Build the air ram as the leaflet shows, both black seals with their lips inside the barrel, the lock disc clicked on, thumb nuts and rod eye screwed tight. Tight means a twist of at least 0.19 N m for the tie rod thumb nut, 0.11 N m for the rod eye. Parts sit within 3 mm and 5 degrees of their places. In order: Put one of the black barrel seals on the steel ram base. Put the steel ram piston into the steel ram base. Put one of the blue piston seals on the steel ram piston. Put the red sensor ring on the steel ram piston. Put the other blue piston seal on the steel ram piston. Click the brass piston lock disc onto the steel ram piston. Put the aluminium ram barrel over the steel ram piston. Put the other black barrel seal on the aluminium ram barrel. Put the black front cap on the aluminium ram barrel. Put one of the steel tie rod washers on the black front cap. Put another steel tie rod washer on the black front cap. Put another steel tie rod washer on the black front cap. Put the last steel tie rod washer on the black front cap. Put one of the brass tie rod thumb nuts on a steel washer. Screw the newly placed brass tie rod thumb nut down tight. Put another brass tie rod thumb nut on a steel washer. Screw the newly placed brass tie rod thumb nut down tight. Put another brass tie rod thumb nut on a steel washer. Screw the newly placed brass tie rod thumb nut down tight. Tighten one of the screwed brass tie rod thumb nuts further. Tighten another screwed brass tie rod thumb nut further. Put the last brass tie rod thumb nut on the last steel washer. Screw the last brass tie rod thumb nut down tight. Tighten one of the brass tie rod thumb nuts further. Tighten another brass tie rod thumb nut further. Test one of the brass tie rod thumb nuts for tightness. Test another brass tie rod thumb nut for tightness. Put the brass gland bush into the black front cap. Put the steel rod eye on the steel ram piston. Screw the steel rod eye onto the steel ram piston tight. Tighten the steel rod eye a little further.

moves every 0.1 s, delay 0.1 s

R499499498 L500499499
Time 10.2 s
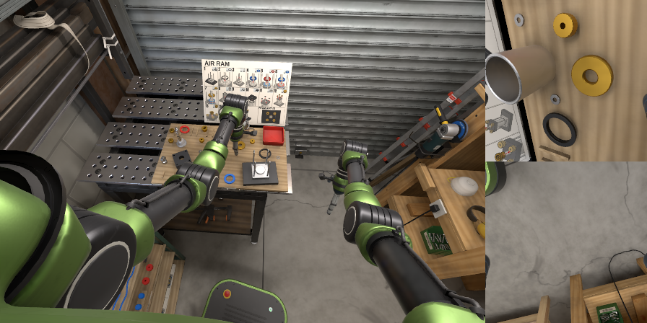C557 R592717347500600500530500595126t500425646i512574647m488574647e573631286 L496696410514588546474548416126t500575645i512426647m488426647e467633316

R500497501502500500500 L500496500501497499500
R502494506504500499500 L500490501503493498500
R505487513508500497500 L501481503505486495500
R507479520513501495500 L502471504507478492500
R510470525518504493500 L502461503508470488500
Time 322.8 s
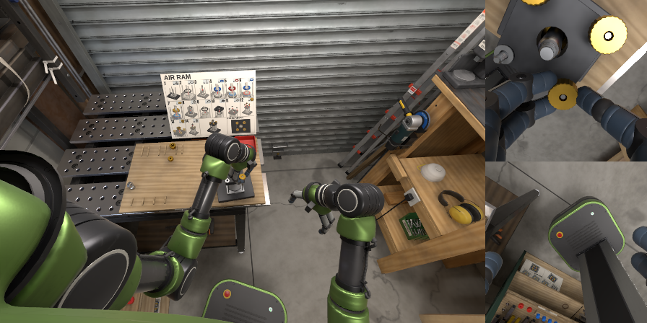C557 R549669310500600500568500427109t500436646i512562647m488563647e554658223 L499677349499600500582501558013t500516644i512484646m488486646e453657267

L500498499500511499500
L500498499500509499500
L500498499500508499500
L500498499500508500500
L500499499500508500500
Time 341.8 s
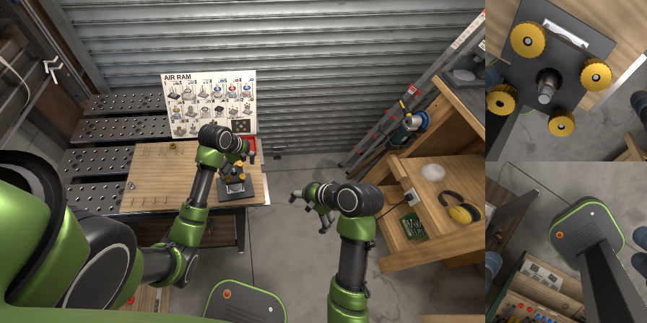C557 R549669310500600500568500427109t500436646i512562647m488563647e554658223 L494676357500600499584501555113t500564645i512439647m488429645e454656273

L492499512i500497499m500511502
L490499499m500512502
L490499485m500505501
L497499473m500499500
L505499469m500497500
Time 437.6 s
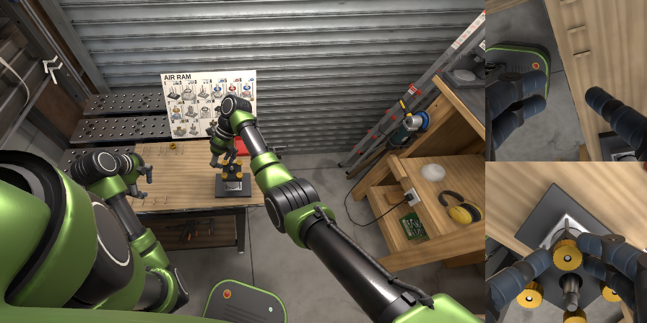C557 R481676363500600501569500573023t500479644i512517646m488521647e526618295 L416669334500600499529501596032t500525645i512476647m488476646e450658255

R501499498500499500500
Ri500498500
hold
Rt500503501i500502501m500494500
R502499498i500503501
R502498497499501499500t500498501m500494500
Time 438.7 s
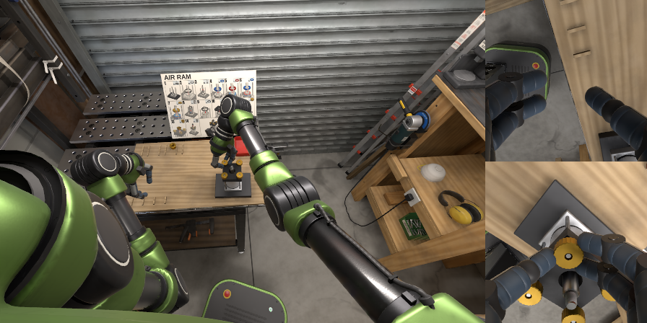C557 R482676363501600499568500574014t500484644i512517646m488513645e525617296 L416669335500600499529501596032t500525645i512476647m488476646e450658255

Rt500521490
R501498499501501500500i500481492
R501498499501502500500t500522489i500480492m500485494
R501498499500505501500t500523488m500484493
R500498500500508501500t500523489
R500498500500511501500
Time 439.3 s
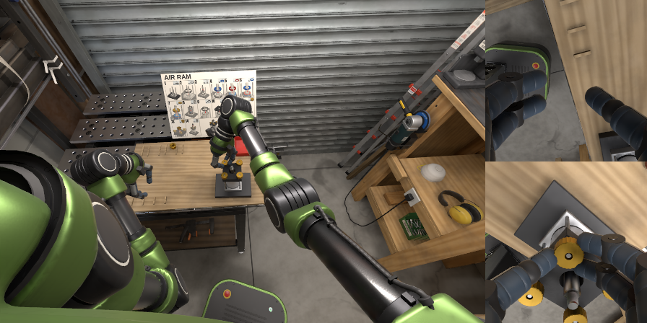C557 R482676363500600500570500571013t500485644i512517646m488512645e526618295 L416669335500600499529501596032t500525645i512476647m488476646e450658255

R500498500500515500500
R500498500500519500500
R500498500500521500500
R500498501500522500500i500479491m500486494
R501498501501523500500
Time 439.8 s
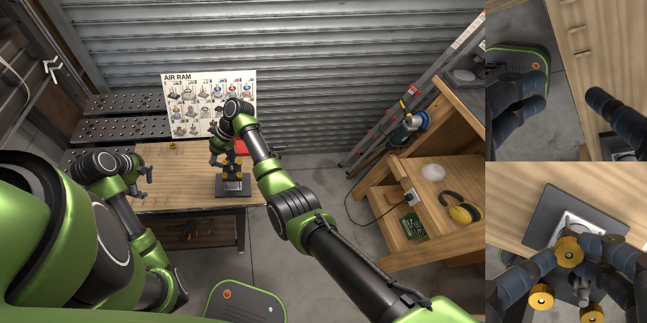C557 R481676363501600499585500553013t500485644i512517646m488512645e527622292 L416669335500600499529501596032t500525645i512476647m488476646e450658255

R501499500501523501500
R502499499501523501500i500481492m500483493
R502499499500523501500
R502499499500519500500
R502499499500512500500
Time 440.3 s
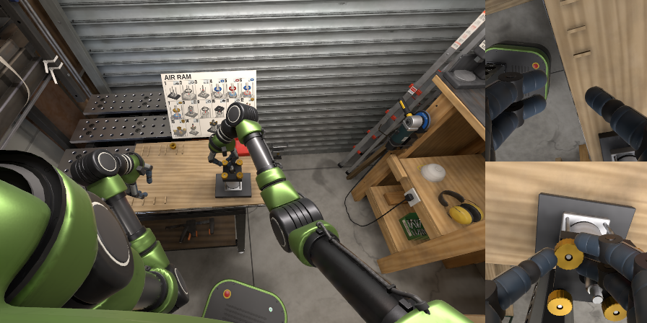C557 R481676363500600500597500522013t500484644i512515646m488515646e530628287 L416669335500600499529501596032t500525645i512476647m488476646e450658255

hold
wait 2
Rt500518492i500486494m500486494
Rt500506498i500495499m500495499
Rt500499500i500501500m500501500
Rt500498500i500502500m500502500
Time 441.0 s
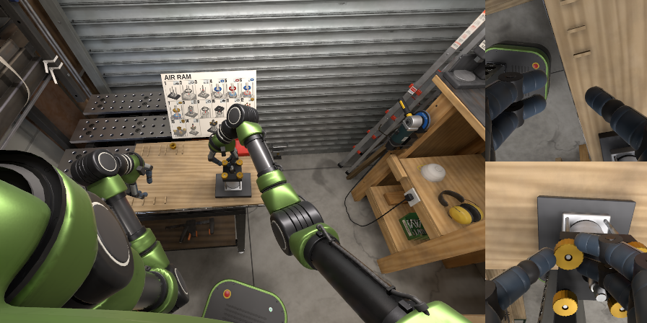C557 R481676363500600500599500516015t500483645i512516646m488515646e530630286 L416669335500600499529501596032t500525645i512476647m488476646e450658255

Rt500498500i500504500m500503500
Rt500498500i500504500m500504500
Rt500499499
Rt500499499
R500499498
R500496498
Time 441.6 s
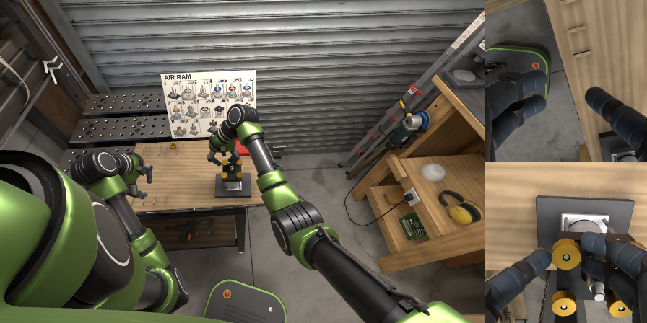C557 R481676364500600500599500515024t500479644i512521646m488520646e530630286 L416669335500600499529501596032t500525645i512476647m488476646e450658255

R501491498m500501500
R502485498t500499501i500501500m500502500
R504480499500499500500t500498501
R512480499500497500500i500501500
R521483499500495500500
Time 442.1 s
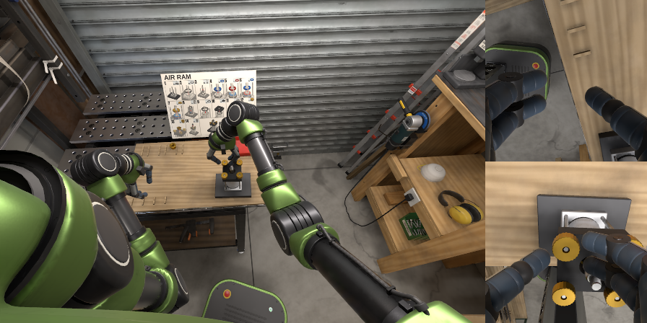C557 R482672363500600500599500516027t500478645i512522646m488522646e530630286 L416669335500600499529501596032t500525645i512476647m488476646e450658255

R530492499500494500500
R534500499500493500500
R529506499500494500500
R520507498
R511505498
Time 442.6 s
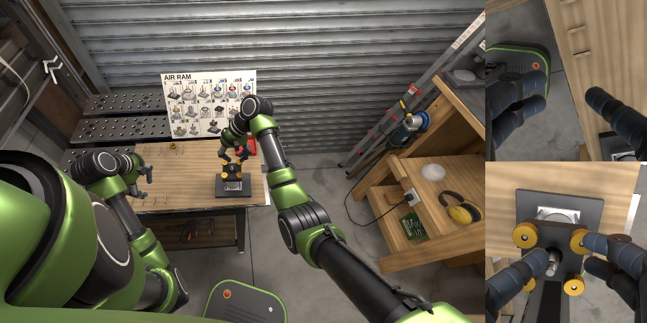C557 R493669364500600500597500524028t500477645i512522646m488522646e535631286 L416669335500600499529501596032t500525645i512476647m488476646e450658255

hold
hold
hold
hold
hold
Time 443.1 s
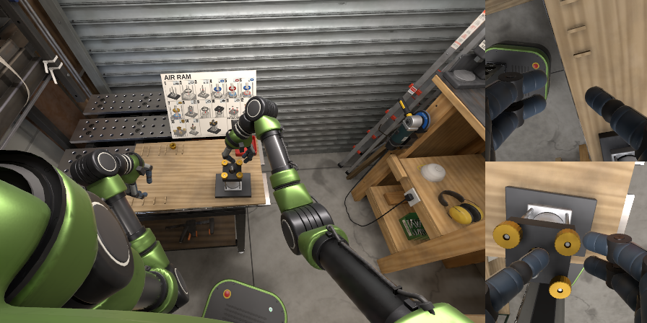C557 R495671363500600500597500525028t500477645i512522646m488522646e536632286 L416669335500600499529501596032t500525645i512476647m488476646e450658255

R500505499500499500500
R500511500
R500514500
R500513499
R501509499
R501504498
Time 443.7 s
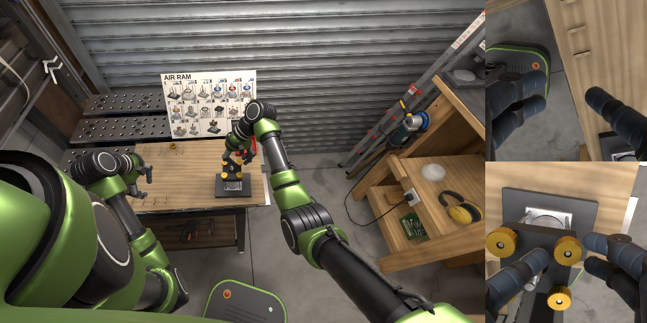C557 R495675364500600500597500526028t500477645i512522646m488522646e536631286 L416669335500600499529501596032t500525645i512476647m488476646e450658255

hold
hold
hold
R501499498500501500500t500504500i500496500m500495500
hold
Ri500496500m500495500
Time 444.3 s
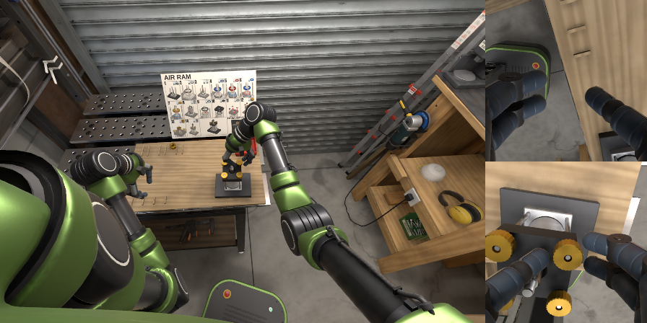C557 R495676364500600500597500526026t500478645i512521646m488521646e536632286 L416669335500600499529501596032t500525645i512476647m488476646e450658255

Rt500504500i500496500m500495500
Ri500496500m500495500
Rt500499500i500499500m500495500
R501499499500501500500t500504499i500497499m500497499
Rt500514494i500489496m500490496
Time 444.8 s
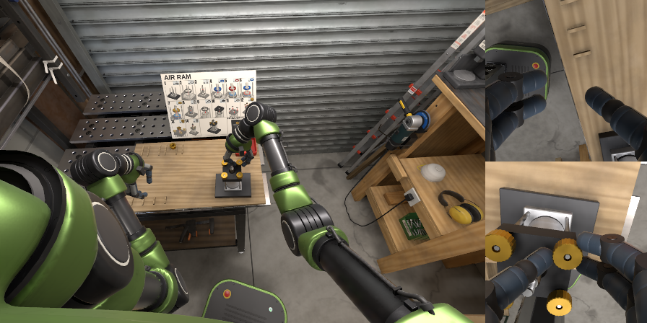C557 R495676364500600500597500525018t500481645i512517647m488515647e536632286 L416669335500600499529501596032t500525645i512476647m488476646e450658255

Rt500523490i500483493m500484493
R500499499501501500500t500518492i500487495m500487494
R501499499501503500500t500519492i500485494m500486494
R501498499500506501500t500521490i500483493m500484493
R501498499500510501500t500523489i500481492m500482492
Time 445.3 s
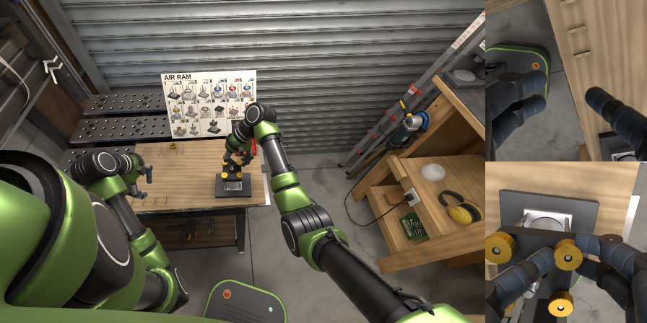C557 R495676364500600500598500522014t500483644i512516646m488514646e536632285 L416669335500600499529501596032t500525645i512476647m488476646e450658255

R501498499500513500500
R501498499500517500500m500481491
R501498499500519500500
R500498498500515501500
hold
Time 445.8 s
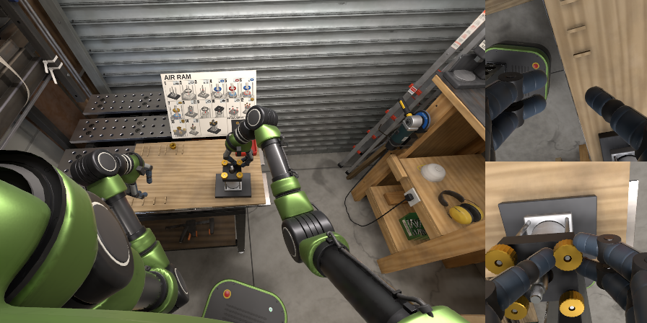C557 R495676364500600500600500501013t500484644i512514646m488514646e537635282 L416669335500600499529501596032t500525645i512476647m488476646e450658255

hold
hold
hold
R501499498501507500500
R501499498500513500500
R501499498500517500500
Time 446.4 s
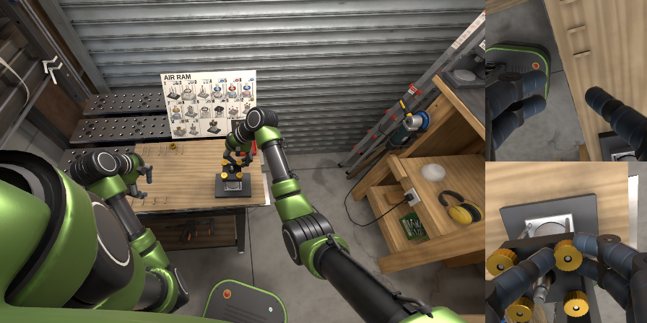C557 R495676364500600500600500495013t500484644i512514646m488514646e537636281 L415669334500600499529501596032t500525645i512476647m488476646e449658255

R501498498500518500500
R501499498500513500500
hold
hold
hold
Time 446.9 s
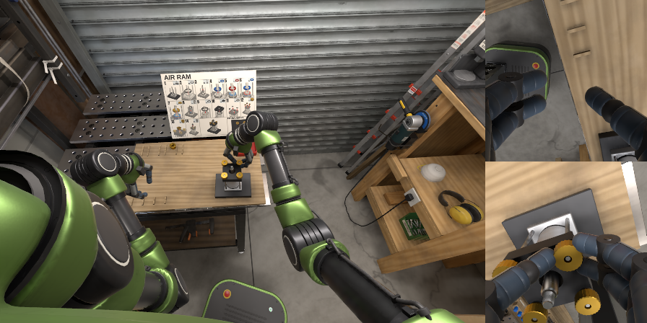C557 R495676364500600500597500476013t500484644i512514646m488515646e537638278 L416669334500600499529501596032t500525645i512476647m488476646e450658255

Rt500518492i500488495m500484493 L501496507t500504500i500496499m500496500
R501498498t500506498i500496499m500494498 L500495517
R501495498t500499500i500501500m500501500 L500496535i500497500
R501491498t500498500i500502500m500502500 L500501550
R502485497t500497500i500503500m500503500 L500507564
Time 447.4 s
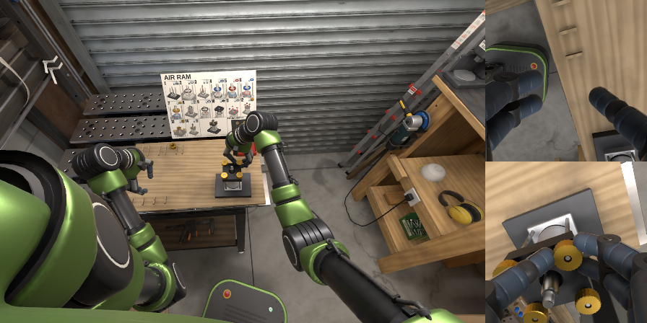C557 R495676364500600500597500475016t500482645i512515646m488516647e537638279 L415668340500600499529501596039t500528645i512473646m488473646e447658260

R504482496500502500500t500497500i500503500m500504500 L500512573501499500500
R513481490500504500500i500503500m500504500 L501516578
R524483482500506500500i500504500m500504500 L501519580501498500500
R538485472500510500500t500499500 L501523579
R549488464500514500500t500499501 L501526577
